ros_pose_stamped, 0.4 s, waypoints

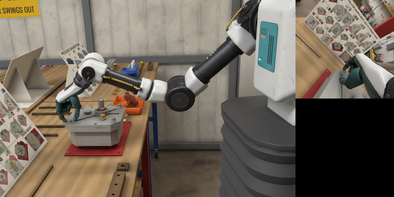R 614 -379 1018, 0 -11 -99, 100 -4 0, 11, tips 15 29 124, 16 66 126, 7 43 74, -10 40 65, -22 39 59. Base. Camera 421 696 1442, -8 -94 -32, -99 10 -4
pose: {position: {x: 0.6143, y: -0.3785, z: 1.0184}, orientation: {x: 0.719, y: 0.693, z: -0.038, w: 0.040}}
gripper: {position: 0.0109}
thumb: {thumb_x: 0.0147, thumb_y: 0.0286, thumb_z: 0.1240}
index: {index_x: 0.0155, index_y: 0.0658, index_z: 0.1257}
middle: {middle_x: 0.0065, middle_y: 0.0431, middle_z: 0.0741}
ring: {ring_x: -0.0099, ring_y: 0.0400, ring_z: 0.0653}
little: {little_x: -0.0216, little_y: 0.0390, little_z: 0.0592}
base: {forward: 0.0000, left: 0.0000, turn_left: 0.000}

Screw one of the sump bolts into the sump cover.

pose: {position: {x: 0.6133, y: -0.3790, z: 1.0182}, orientation: {x: 0.351, y: 0.918, z: -0.065, w: 0.173}}
gripper: {position: 0.0111}
thumb: {thumb_x: 0.0149, thumb_y: 0.0287, thumb_z: 0.1240}
index: {index_x: 0.0155, index_y: 0.0657, index_z: 0.1257}
middle: {middle_x: 0.0057, middle_y: 0.0435, middle_z: 0.0736}
ring: {ring_x: -0.0103, ring_y: 0.0397, ring_z: 0.0653}
little: {little_x: -0.0213, little_y: 0.0386, little_z: 0.0587}
base: {forward: 0.0000, left: 0.0001, turn_left: 0.000}
